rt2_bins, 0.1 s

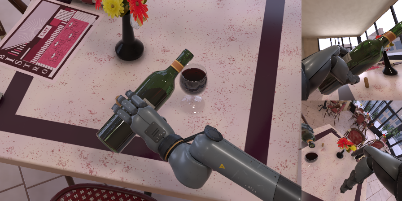R 572 -222 366, 0 0 -100, 100 0 0, 96, tips 17 -13 122, 29 106 123, 6 107 125, -18 107 121. L 739 102 130, 53 -67 -52, -67 4 -74, 60, tips 17 -10 123, 27 -87 125, 6 -87 125, -16 -88 121. Camera 506 805 1099, 17 -59 -79, -97 -23 -3

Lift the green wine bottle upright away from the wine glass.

0 128 128 128 128 128 128 0 128 128 128 128 128 128 128 128 128 128 128 128 128 126 131 121 133 128 133 128 128 128 128 128 128 128 128 128 128 128 128
